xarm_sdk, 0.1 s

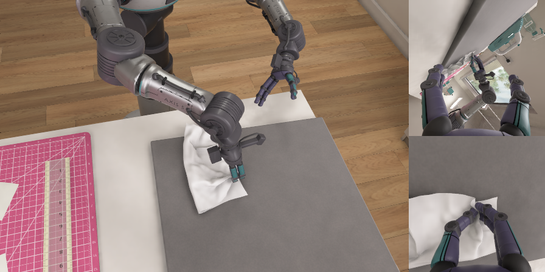R 477 -338 887, 27 0 -96, 74 -64 21, 0, tips 0 -4 97, 8 3 98, -8 3 98. L 466 -133 921, 23 -93 -29, 74 -3 67, 83, tips 0 50 95, 8 -49 96, -8 -49 96. Camera 583 -679 1510, -28 51 -82, 85 52 3
right.set_servo_cartesian([477.0, -338.2, 887.0, 167.9, -10.0, 51.2])
right.set_gripper_position(0)
right.move_thumb(0.0, -3.6, 97.3)
right.move_index(7.6, 2.9, 98.0)
right.move_middle(-7.6, 3.1, 97.8)
left.set_servo_cartesian([466.0, -132.6, 920.9, 113.5, 42.7, 30.5])
left.set_gripper_position(850)
left.move_thumb(0.0, 50.1, 95.4)
left.move_index(7.6, -49.4, 96.5)
left.move_middle(-7.6, -49.4, 96.5)

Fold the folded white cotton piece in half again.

right.set_servo_cartesian([484.3, -328.3, 885.6, 167.9, -11.4, 52.2])
right.set_gripper_position(6)
right.move_thumb(0.0, 11.7, 88.9)
right.move_index(7.6, -9.7, 91.6)
right.move_middle(-7.6, -9.6, 91.5)
left.set_servo_cartesian([465.9, -132.7, 920.9, 113.5, 42.7, 30.5])
left.move_index(7.6, -49.3, 96.5)
left.move_middle(-7.6, -49.3, 96.5)
